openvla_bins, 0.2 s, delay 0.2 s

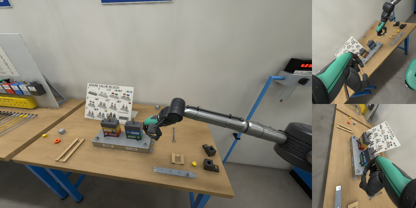R -22 155 510, -1 85 52, -75 -35 56, 1, tips 17 35 106, 19 55 108, 7 45 62, -10 43 56, -22 42 51. L -355 69 177, 0 85 52, -40 47 -78, 12, tips 17 -28 106, 17 -67 108, 6 -44 74, -10 -40 66, -21 -39 59. Base. Camera 600, 0 -85 -52

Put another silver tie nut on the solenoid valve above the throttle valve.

128 128 128 128 128 128 0 128 128 128 128 128 128 128 128 128 128 128 128 128 128 128 128 128 128 128 128 128 33 128 128 128 128 128 128 128 128 128 128 128 128 128 128 128 140 160 119
